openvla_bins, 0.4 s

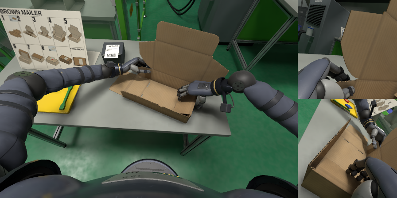R 184 15 603, -6 51 86, -90 -40 18, 75, tips 15 3 125, 21 91 125, 4 95 125, -13 90 121, -28 91 108. L -1 -144 692, 88 44 19, -41 89 -17, 0, tips 19 -45 122, 20 -58 124, 7 -53 125, -12 -47 120, -27 -53 110. Camera 1375, 0 -53 -85

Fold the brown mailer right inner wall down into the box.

132 132 132 122 139 122 201 128 128 128 128 128 128 128 128 128 128 128 128 128 128 128 128 128 128 128 128 128 0 128 128 128 128 128 128 128 128 128 128 129 127 128 128 128
